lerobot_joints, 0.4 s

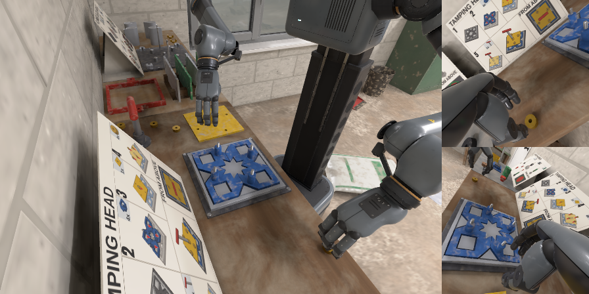R joints 51 67 -74 125 44 -41 40, 505 -72 900, -1 6 -100, 72 69 4, 44, tips 17 17 124, 26 77 125, 6 77 124, -15 77 121. L joints -1 55 -8 107 55 -56 -2, 538 379 851, 0 0 -100, -94 34 0, 39, tips 16 -19 124, 26 -74 124, 6 -74 125, -15 -74 121. Torso joints 676. Camera 906 402 1324, -51 -55 -66, -75 66 2
{"right_j1.pos": 50.6, "right_j2.pos": 67.2, "right_j3.pos": -74.3, "right_j4.pos": 124.9, "right_j5.pos": 44.1, "right_j6.pos": -40.5, "right_j7.pos": 40.4, "right_grip.pos": 45, "right_thumb_x.pos": 16.7, "right_thumb_y.pos": 16.5, "right_thumb_z.pos": 123.7, "right_index_x.pos": 26.2, "right_index_y.pos": 76.7, "right_index_z.pos": 125.0, "right_middle_x.pos": 5.6, "right_middle_y.pos": 76.6, "right_middle_z.pos": 124.3, "right_ring_x.pos": -15.3, "right_ring_y.pos": 77.0, "right_ring_z.pos": 121.4, "left_j1.pos": -1.1, "left_j2.pos": 54.5, "left_j3.pos": -7.9, "left_j4.pos": 107.3, "left_j5.pos": 54.9, "left_j6.pos": -55.7, "left_j7.pos": -2.0, "left_grip.pos": 40, "left_thumb_x.pos": 16.5, "left_thumb_y.pos": -19.2, "left_thumb_z.pos": 123.7, "left_index_x.pos": 26.0, "left_index_y.pos": -74.2, "left_index_z.pos": 124.4, "left_middle_x.pos": 5.6, "left_middle_y.pos": -74.4, "left_middle_z.pos": 124.5, "left_ring_x.pos": -15.0, "left_ring_y.pos": -74.4, "left_ring_z.pos": 121.3, "t1.pos": 676.2}

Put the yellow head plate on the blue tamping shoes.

{"right_j1.pos": 34.1, "right_j2.pos": 79.7, "right_j3.pos": -69.8, "right_j4.pos": 137.2, "right_j5.pos": 23.3, "right_j6.pos": -46.1, "right_j7.pos": 61.7, "right_grip.pos": 45, "right_thumb_x.pos": 16.8, "right_thumb_y.pos": 17.1, "right_thumb_z.pos": 123.7, "right_index_x.pos": 25.8, "right_index_y.pos": 76.7, "right_index_z.pos": 124.9, "right_middle_x.pos": 5.6, "right_middle_y.pos": 76.7, "right_middle_z.pos": 124.8, "right_ring_x.pos": -15.7, "right_ring_y.pos": 77.0, "right_ring_z.pos": 121.4, "left_j1.pos": -1.1, "left_j2.pos": 54.5, "left_j3.pos": -7.9, "left_j4.pos": 107.3, "left_j5.pos": 54.8, "left_j6.pos": -55.7, "left_j7.pos": -1.9, "left_grip.pos": 40, "left_thumb_x.pos": 16.5, "left_thumb_y.pos": -19.0, "left_thumb_z.pos": 123.7, "left_index_x.pos": 26.4, "left_index_y.pos": -74.2, "left_index_z.pos": 124.3, "left_middle_x.pos": 5.6, "left_middle_y.pos": -74.7, "left_middle_z.pos": 124.5, "left_ring_x.pos": -14.6, "left_ring_y.pos": -74.6, "left_ring_z.pos": 121.3, "t1.pos": 676.2}
